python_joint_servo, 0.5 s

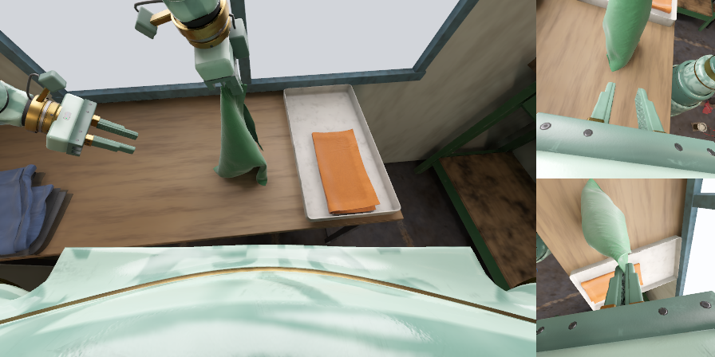R joints 136 -11 -121 87 142 -80 9, 443 61 1119, 27 -15 -95, 96 11 25, 2. L joints 98 84 -111 106 151 -66 -64, 396 322 1005, 8 -71 -70, -99 -11 0, 30. Torso joints 369. Base. Head 0 64. Camera 117 0 1384, 44 0 -90, 0 -100 0
right.servo_j([2.368, -0.191, -2.111, 1.519, 2.477, -1.391, 0.164])
right.gripper.move(0.002)
left.servo_j([1.717, 1.464, -1.940, 1.854, 2.636, -1.160, -1.121])
left.gripper.move(0.030)
torso.move(0.369)
base.move(0.000, 0.000, 0.000)
head.move(-0.001, 1.118)

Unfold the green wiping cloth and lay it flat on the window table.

right.servo_j([2.301, -0.163, -2.059, 1.510, 2.426, -1.460, 0.213])
left.servo_j([1.708, 1.441, -1.985, 1.828, 2.643, -1.122, -1.174])
torso.move(0.382)
